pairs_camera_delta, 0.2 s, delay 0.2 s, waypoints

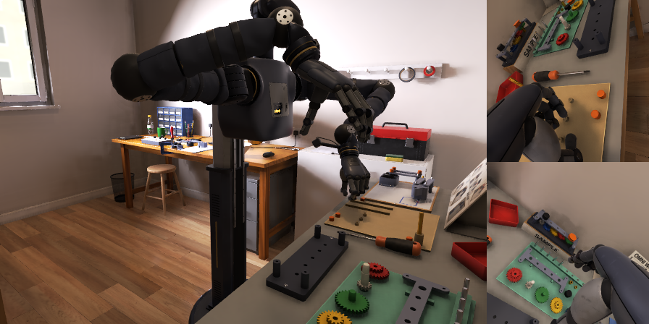R 171 -57 576, 0 97 22, 81 13 -57, 96, tips 15 -12 123, 21 106 124, 4 106 125, -13 107 122, -28 104 102. L 333 118 958, 0 98 19, -2 -19 98, 15, tips 17 -26 106, 17 -68 108, 6 -43 74, -10 -40 66, -21 -39 60. Base. Camera 388, 0 -97 -22

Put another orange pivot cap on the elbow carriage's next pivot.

R: position x=-1 y=+1 z=+0 thumb thumb_x=+0 thumb_y=+0 thumb_z=+0 | L: position x=-32 y=+38 z=-14 rotation rx=-0.2 ry=+6.5 rz=+1.7 grip=+1 thumb thumb_x=+0 thumb_y=+0 thumb_z=+0 index index_x=+0 index_y=+0 index_z=+0 middle middle_x=+0 middle_y=+0 middle_z=+0 ring ring_x=+0 ring_y=+0 ring_z=+0 little little_x=+0 little_y=+0 little_z=-1 | base forward=+0 left=+0 turn_left=+0.1
